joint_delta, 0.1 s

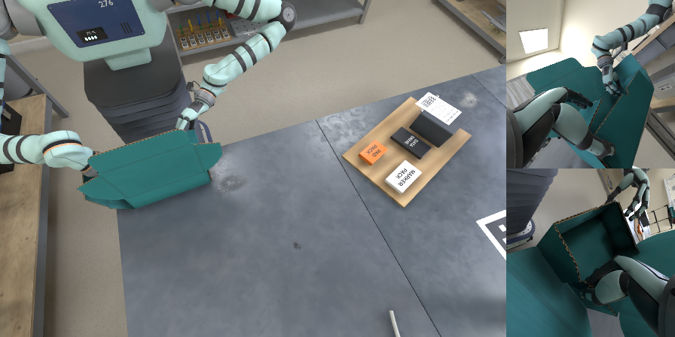R joints 48 40 -46 110 83 -86 -9, 456 -78 800, 26 -18 -95, -2 98 -19, 0, tips 13 32 104, 18 42 105, 5 42 104. L joints 18 68 -54 138 135 30 -97, 361 112 838, 40 -49 -78, -62 48 -62, 75, tips 15 4 104, 17 -79 106, 3 -87 105. Torso joints 205. Base. Camera 867 176 1483, -46 14 -88, 31 95 -2

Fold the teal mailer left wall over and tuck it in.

R496497498492497504492500t504532482i497479488m499493496 L516503487501514510489498t498499500i500502500m500500500 B500500500
